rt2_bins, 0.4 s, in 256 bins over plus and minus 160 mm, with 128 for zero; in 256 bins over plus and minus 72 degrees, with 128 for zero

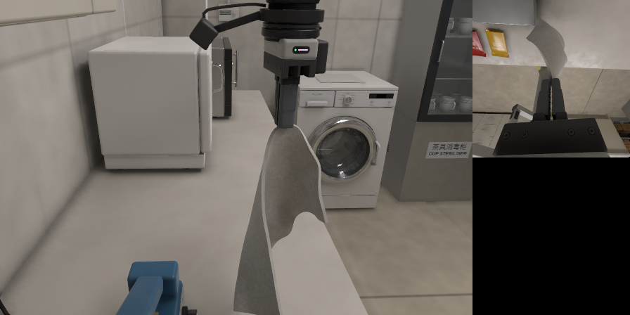R 431 349 332, 0 0 -100, 82 -57 0, 3. Camera 190 705 461, 61 -68 -40, -74 -67 1

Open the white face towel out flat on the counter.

0 131 126 125 128 128 98 237
